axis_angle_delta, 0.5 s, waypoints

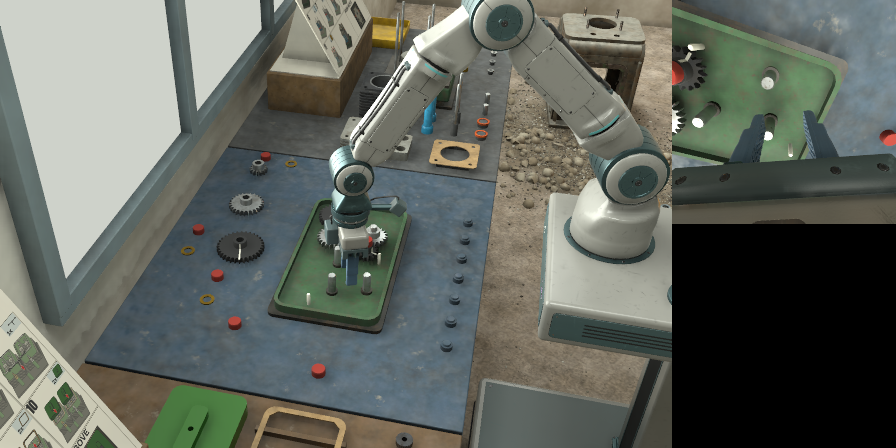R 525 145 75, 0 0 -100, -40 92 0, 41. Base. Camera 282 1265 1039, 19 -78 -60, -97 -24 1

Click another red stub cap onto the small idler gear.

position: 0.8 16.9 -3.6; rotation: 0.67 -0.74 0.09 0.2
base: 0.0 0.0 0.0
